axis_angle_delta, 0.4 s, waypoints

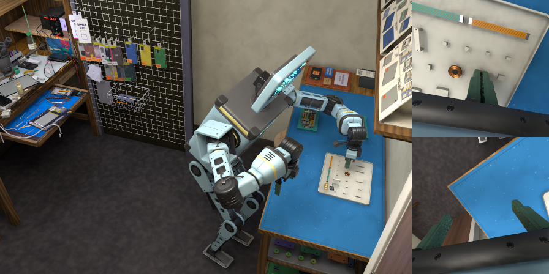R 389 -212 1057, 0 0 -100, 0 100 0, 110. L 512 260 882, 0 0 -100, -30 95 0, 3. Base. Camera 850 -1358 2329, -47 60 -65, 79 61 0

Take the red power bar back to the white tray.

right position: 0.0 0.0 0.0
left position: 0.1 0.0 -0.3; rotation: -0.08 -0.05 -1.00 0.6; gripper: 0.4
base: 0.0 0.0 0.0
